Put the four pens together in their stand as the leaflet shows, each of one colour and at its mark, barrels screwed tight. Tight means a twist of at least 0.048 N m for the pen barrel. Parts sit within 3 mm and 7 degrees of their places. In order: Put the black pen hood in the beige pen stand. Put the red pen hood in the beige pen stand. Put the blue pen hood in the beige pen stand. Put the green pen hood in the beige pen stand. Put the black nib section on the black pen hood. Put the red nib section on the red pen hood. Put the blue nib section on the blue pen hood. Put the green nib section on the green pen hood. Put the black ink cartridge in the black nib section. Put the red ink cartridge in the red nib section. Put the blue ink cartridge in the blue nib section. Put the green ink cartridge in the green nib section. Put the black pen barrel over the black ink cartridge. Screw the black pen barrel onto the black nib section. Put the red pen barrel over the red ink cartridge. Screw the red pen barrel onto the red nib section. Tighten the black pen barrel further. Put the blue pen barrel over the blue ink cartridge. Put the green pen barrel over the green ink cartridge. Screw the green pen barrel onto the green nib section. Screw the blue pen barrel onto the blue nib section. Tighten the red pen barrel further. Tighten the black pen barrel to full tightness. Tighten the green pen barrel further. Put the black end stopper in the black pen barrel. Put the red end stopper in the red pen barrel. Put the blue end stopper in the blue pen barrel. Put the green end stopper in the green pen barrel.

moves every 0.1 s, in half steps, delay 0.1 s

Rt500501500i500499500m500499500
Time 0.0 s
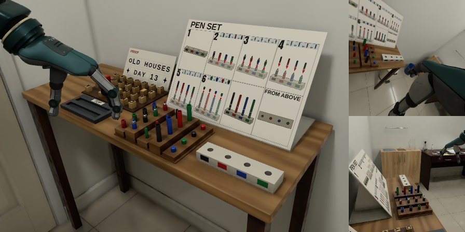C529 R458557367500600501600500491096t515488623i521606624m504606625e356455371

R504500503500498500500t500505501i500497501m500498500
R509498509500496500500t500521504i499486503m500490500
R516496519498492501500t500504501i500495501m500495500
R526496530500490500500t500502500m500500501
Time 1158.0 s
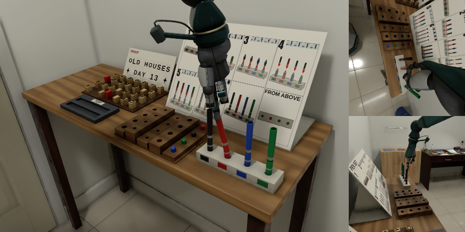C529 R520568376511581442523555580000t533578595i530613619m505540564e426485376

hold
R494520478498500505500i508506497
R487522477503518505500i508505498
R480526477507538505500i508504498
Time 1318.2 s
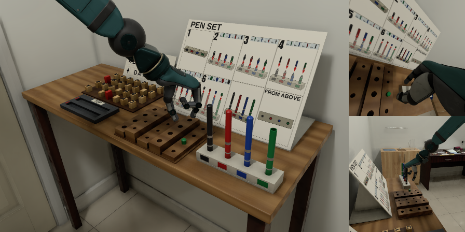C529 R502587411500600500597500525017t515524625i515569626m506544574e413474384

R495540503500498500500
R496526502
R499514503500500500500
hold
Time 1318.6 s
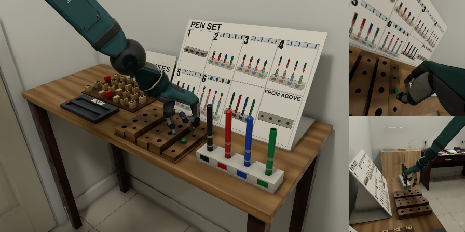C529 R501596411500600500597500526017t515524625i515569626m506544574e418478386

hold
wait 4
R498504501t500502500i500498500
R498510501
R497516504
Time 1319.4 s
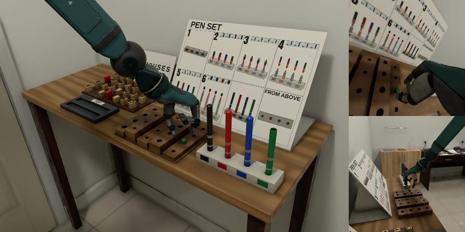C529 R501597412500600500597500526017t515525625i515569626m506544574e418478386

R499520503
R501518502
R503516501500500500500
R500514500
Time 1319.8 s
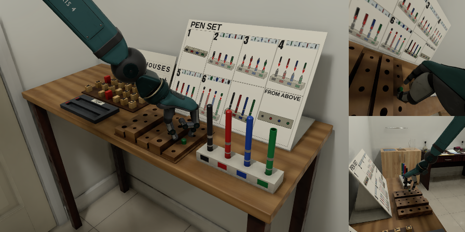C529 R501601412500600500597500526014t515526625i515567626m506544574e420481387

R500512500
R500508500
R501506502
R500504500
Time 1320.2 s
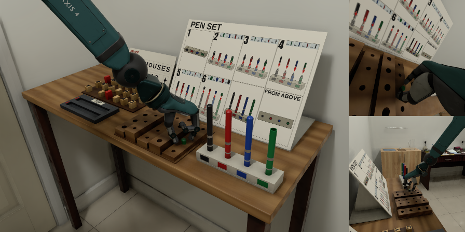C529 R501604412500600500597500526014t515526625i515567626m506544574e422482387

R500504500
hold
hold
hold
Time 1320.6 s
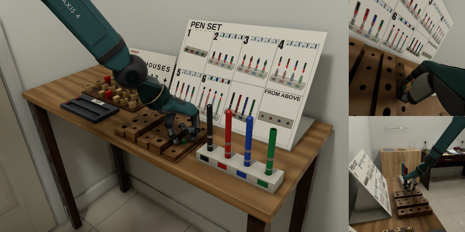C529 R501604412500600500597500526014t515526625i515567626m506544574e422482387

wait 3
R501500497
hold
Rt499506500i500493500
hold
Rt500506499i501493499
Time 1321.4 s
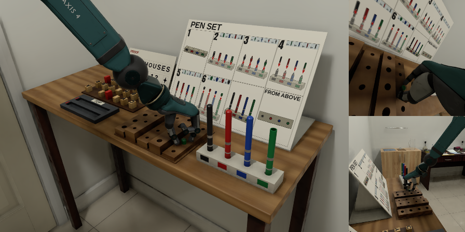C529 R501604412500600500597500526010t515529625i515564626m506544574e422482387

Rt500506499i501493499
Rt500505500i500494500
Rt500501500i500499500
Rt501506498i501494498m500500499
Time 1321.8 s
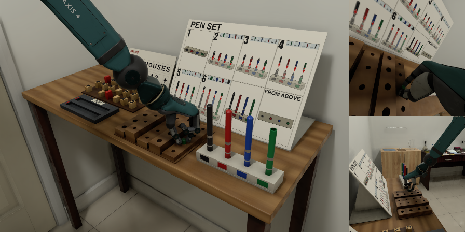C529 R501604412500600500597500526003t515533625i516558626m506544574e422482387

R500500500t502511496i502490495m500500497
Rt502513495i502488495
Rt501514496i502487496m500500497
Rm500500497
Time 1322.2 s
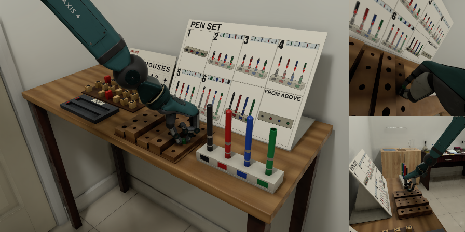C529 R501604412500600500597500526001t515534624i516557625m506544571e422482387

Rm500500497
Rt502512496i502487495m500500497
hold
Rm500500497
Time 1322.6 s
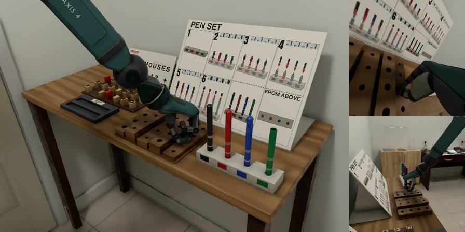C529 R501604412500600500597500526001t514534624i516557626m506544568e422482387

hold
R500498500t502513496m500500497
R500494500
R499490498m500501498
R499486498
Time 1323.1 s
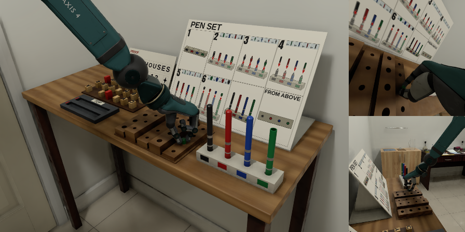C529 R501604412500600500597500526001t514534624i516557625m506544564e422482387

R500480500
R500474500
R500464500
R501454497
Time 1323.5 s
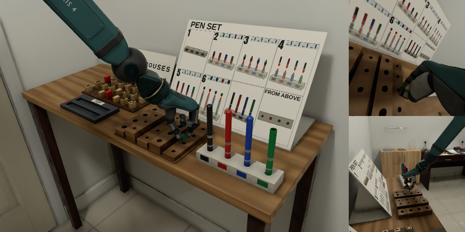C529 R501599412500600500597500526002t514534624i516557625m506545563e418479386

R503440496
R506430495500502500500
R512420492
R514414489500502500500
